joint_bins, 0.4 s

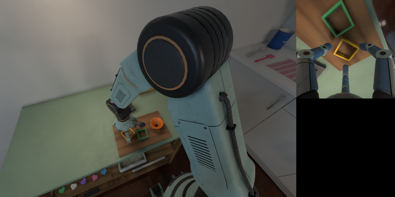R joints -25 22 121 -7 31 -82, 358 172 47, 0 0 -100, -38 92 0, 80, tips 0 -48 147, 41 24 147, -42 24 147. Torso joints 280. Base. Camera 44 180 667, 60 -25 -76, -38 -92 0

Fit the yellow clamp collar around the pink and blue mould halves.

129 135 129 126 120 129 144 128 128 128 128 128 128 128 128 128 128 128 128 128
